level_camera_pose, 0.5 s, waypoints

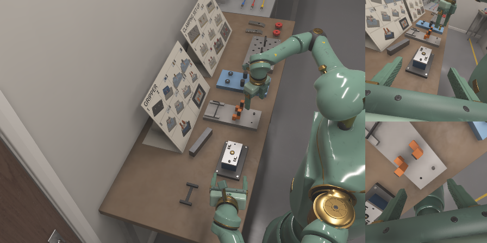R 231 1088 1023, -1 100 0, 75 1 66, 80. L 86 1025 610, 15 34 93, 99 1 -16, 90. Base. Camera 1219, -5 76 65, 100 7 0
R558772506499600500575501566080 L522756403515534593599501484090 B500500500

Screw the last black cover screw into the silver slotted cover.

R560786511499600500560500580080
